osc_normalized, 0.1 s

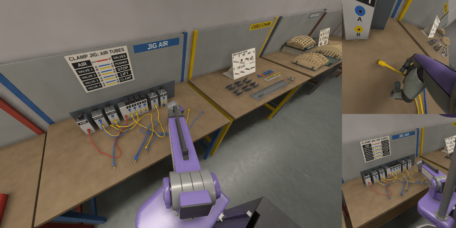R 539 -405 43, 6 2 -100, 25 -97 0, 11, tips 17 26 104, 17 69 106, 7 36 87, -9 31 78, -18 32 71. Base. Camera 16 117 838, 51 -45 -73, -66 -75 0

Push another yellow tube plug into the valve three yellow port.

[0.001, -0.004, 0.000, -0.005, 0.003, 0.024, 0.75, 0.000, 0.000, 0.000, 0.000, 0.000, 0.000, 0.000, 0.000, 0.000, 0.000, 0.000, 0.000, 0.000, 0.000, 0.000, 0.000, 0.000, 0.000]
